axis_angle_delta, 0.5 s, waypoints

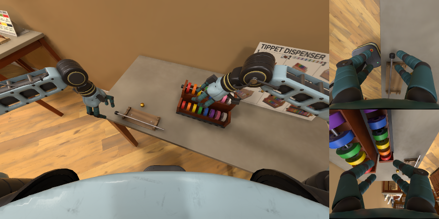R 423 -154 160, 29 39 -88, -86 52 -6, 39, tips 18 -29 131, 19 26 131, -19 26 131, -19 -27 131. L 403 291 86, 0 0 -100, 94 -35 0, 52, tips 19 34 131, 19 -34 131, -19 -34 131, -19 34 131. Base. Head 0 58. Camera 122 0 542, 53 0 -85, 0 -100 0

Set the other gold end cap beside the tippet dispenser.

right position: 2.2 12.9 -2.5; rotation: 0.85 -0.09 -0.51 7.7; gripper: 3.6; thumb: 0.0 0.2 0.0; index: 0.0 -0.1 0.0; middle: 0.0 -0.1 0.0; ring: 0.0 0.1 0.0
left position: 0.0 0.0 0.0; gripper: 5.3; thumb: 0.0 0.0 0.0; index: 0.0 0.0 0.0; middle: 0.0 0.1 0.0; ring: 0.0 0.0 0.1
base: 0.0 0.0 0.0
